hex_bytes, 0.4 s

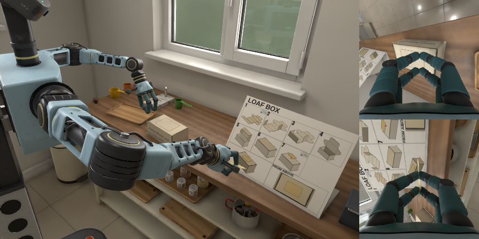R 188 582 751, 58 60 55, -43 80 -41, 0, tips 19 -5 130, 19 4 130, -19 4 130, -19 -5 130. L -121 580 1135, 36 86 -36, -53 50 69, 0, tips 19 8 130, 19 -6 129, -19 -7 129, -19 7 129. Base. Camera 718, 1 48 87, 100 -2 0

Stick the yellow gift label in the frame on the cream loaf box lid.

3CD7B788577C7F580EFF48007F48008008008008008008008008017E64C164A9BD7F2845758F8C7FF86083A80076884E800766855800899855800800800
